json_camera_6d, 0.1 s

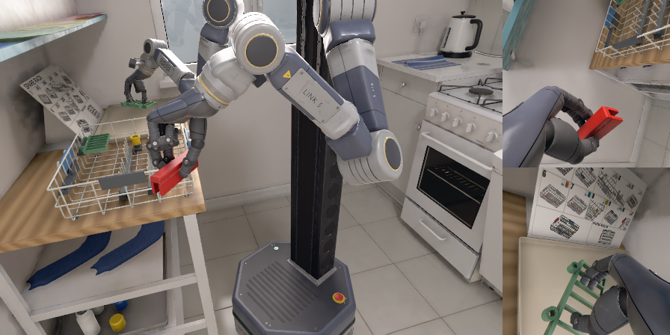R -466 -272 1266, 0 88 47, -92 -18 34, 42, tips 15 19 124, 23 76 125, 6 76 125, -10 43 56, -22 42 51. L -127 -1 516, -17 96 23, 92 24 -30, 15, tips 16 -31 124, 25 -59 126, 6 -61 125, -10 -43 56, -22 -41 51. Base. Camera 1328, -6 -86 -50
{"right": {"position": [-0.466, -0.272, 1.266], "rotation": [-0.386, 0.435, -0.814, -0.923, -0.185, 0.339], "gripper": 0.042, "thumb": [0.015, 0.019, 0.124], "index": [0.023, 0.076, 0.125], "middle": [0.006, 0.076, 0.125], "ring": [-0.010, 0.043, 0.056], "little": [-0.022, 0.042, 0.051]}, "left": {"position": [-0.127, -0.001, 0.516], "rotation": [0.344, -0.161, 0.925, 0.923, 0.237, -0.302], "gripper": 0.015, "thumb": [0.016, -0.031, 0.124], "index": [0.025, -0.059, 0.126], "middle": [0.006, -0.061, 0.125], "ring": [-0.010, -0.043, 0.056], "little": [-0.022, -0.041, 0.051]}, "base": [0.000, 0.000, 0.000]}

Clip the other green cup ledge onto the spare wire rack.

{"right": {"position": [-0.476, -0.264, 1.238], "rotation": [-0.519, 0.398, -0.756, -0.855, -0.253, 0.453], "gripper": 0.027, "thumb": [0.016, 0.032, 0.122], "index": [0.023, 0.068, 0.124], "middle": [0.006, 0.069, 0.123], "ring": [-0.010, 0.042, 0.056], "little": [-0.021, 0.042, 0.051]}, "left": {"position": [-0.127, -0.001, 0.516], "rotation": [0.344, -0.161, 0.925, 0.923, 0.239, -0.301], "gripper": 0.000, "thumb": [0.019, -0.053, 0.117], "index": [0.022, -0.046, 0.121], "middle": [0.006, -0.054, 0.122], "ring": [-0.010, -0.043, 0.056], "little": [-0.021, -0.041, 0.052]}, "base": [0.000, 0.000, 0.000]}
